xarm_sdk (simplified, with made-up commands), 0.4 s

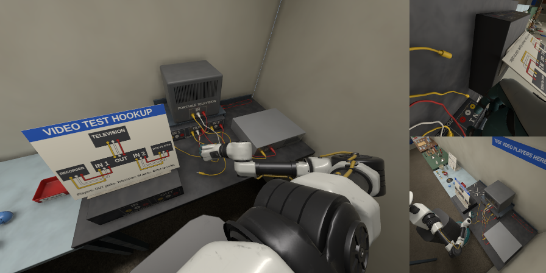R 399 -333 120, 81 -31 -49, 21 95 -25, 11, tips 15 28 124, 15 65 125, 6 44 74, -10 40 66, -21 39 60. Base. Head -38 45. Camera 65 -55 669, 54 -43 -73, -62 -79 1
arm.set_servo_cartesian([399.2, -333.2, 120.1, -153.5, 56.6, -170.2])
arm.set_gripper_position(102)
arm.move_thumb(14.5, 28.1, 123.9)
arm.move_index(15.1, 65.4, 125.0)
arm.move_middle(6.2, 43.8, 74.1)
arm.move_ring(-9.8, 40.0, 65.8)
arm.move_little(-21.3, 38.9, 59.7)
base.move(0.0, 0.0, 0.0)
head.move(-38.2, 45.2)

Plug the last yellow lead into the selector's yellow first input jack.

arm.set_servo_cartesian([393.0, -330.1, 118.1, -151.7, 56.8, -167.6])
arm.move_index(14.9, 65.8, 125.0)
arm.move_middle(6.1, 43.6, 73.8)
arm.move_ring(-9.9, 39.9, 65.8)
arm.move_little(-20.8, 39.0, 59.1)
base.move(0.0, 0.1, 0.0)
